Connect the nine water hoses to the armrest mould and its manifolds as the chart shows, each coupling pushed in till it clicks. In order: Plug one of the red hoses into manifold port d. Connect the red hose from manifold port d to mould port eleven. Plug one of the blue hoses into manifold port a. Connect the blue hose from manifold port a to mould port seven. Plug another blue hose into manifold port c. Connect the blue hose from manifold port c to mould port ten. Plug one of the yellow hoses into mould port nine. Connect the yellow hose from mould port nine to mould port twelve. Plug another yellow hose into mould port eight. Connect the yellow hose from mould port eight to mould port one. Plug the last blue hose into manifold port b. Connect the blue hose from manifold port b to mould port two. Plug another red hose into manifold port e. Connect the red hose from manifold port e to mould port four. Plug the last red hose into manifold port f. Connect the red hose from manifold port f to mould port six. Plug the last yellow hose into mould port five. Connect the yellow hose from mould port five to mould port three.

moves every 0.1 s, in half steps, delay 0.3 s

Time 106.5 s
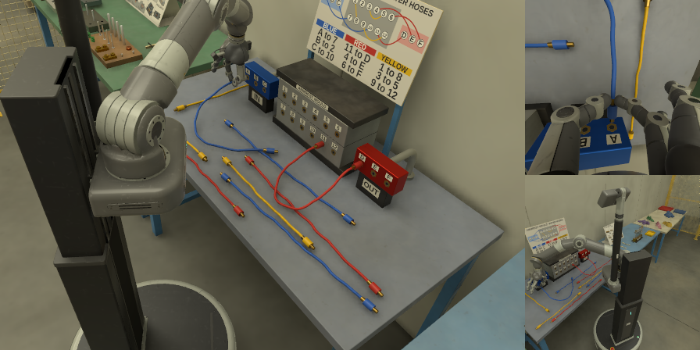C542 R484728634494599512443487581004t500486675i530596676m500513675r470594676e470620537

R510498507
R510500507499500502500
R508500505
R508500505502498497500
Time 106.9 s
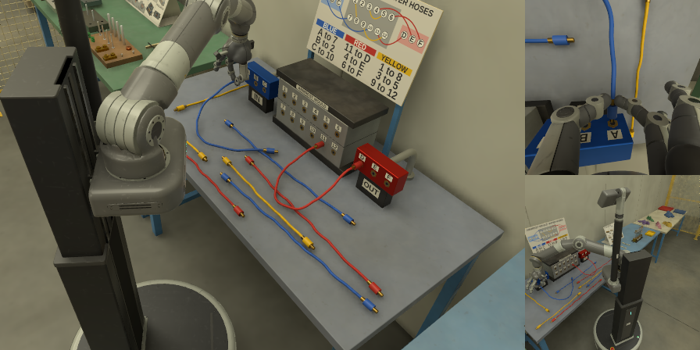C542 R486727636493599512443486581004t500486675i530596676m500513675r470594676e471622538

R510498507503496495500
R514496507504494493500
R519496508507494493500
R516496505506496494500
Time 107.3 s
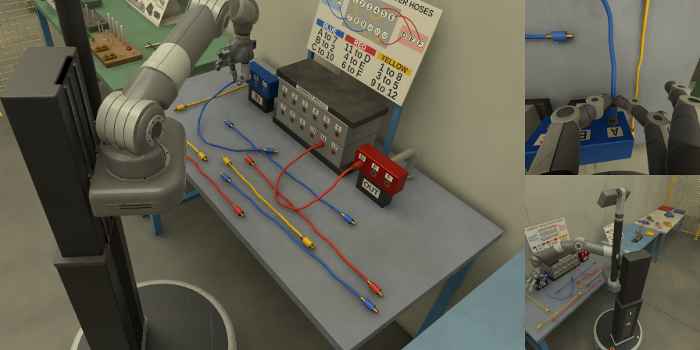C542 R487728637494599512443486581004t500486675i530596676m500513675r470594676e470624538

R514494507503496495500
R518496509
R521496511502500497500
R525496514
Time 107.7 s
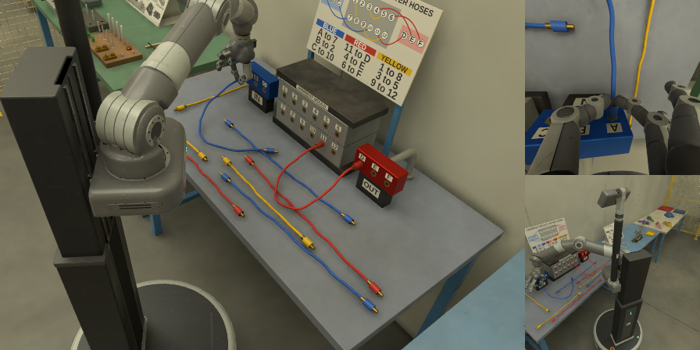C542 R489727637497599515439486578004t500486675i530596676m500513675r470594676e471623538

R526494515
R530496517
R529496514
R502500501500500500500
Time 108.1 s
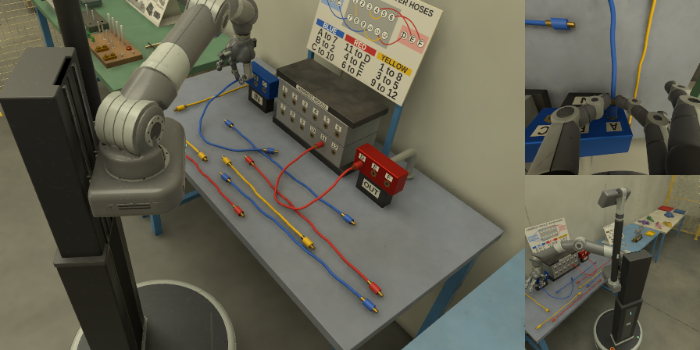C542 R489727638497599515439487578004t500486675i530596676m500513675r470594676e471625538

hold
hold
hold
R504500501
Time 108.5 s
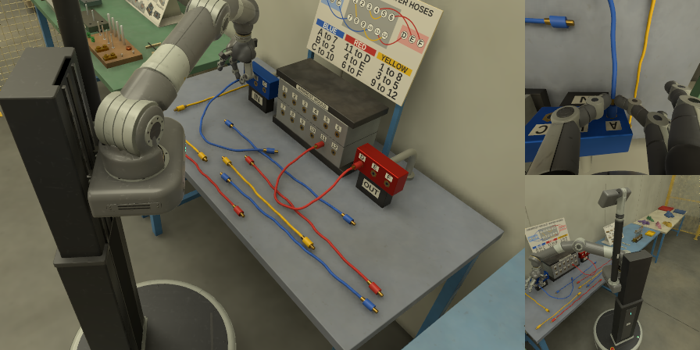C542 R489728639496599514439487578004t500486675i530596676m500513675r470594676e471625539

hold
R503500502
R500500500
R498500496
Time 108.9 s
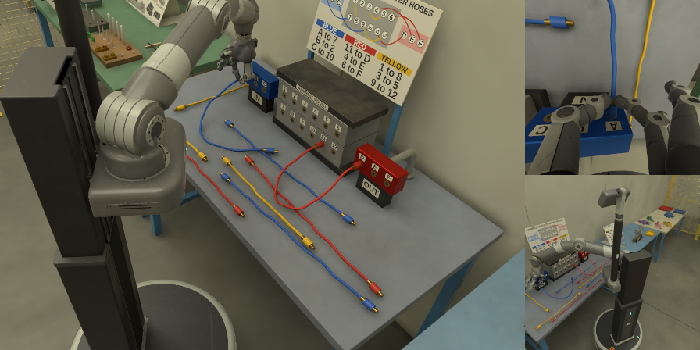C542 R490728639496599514439487578004t500486675i530596676m500513675r470594676e471625538

hold
hold
R497498498i500499500
R496498495t500519491i500504498m500472486r500506498
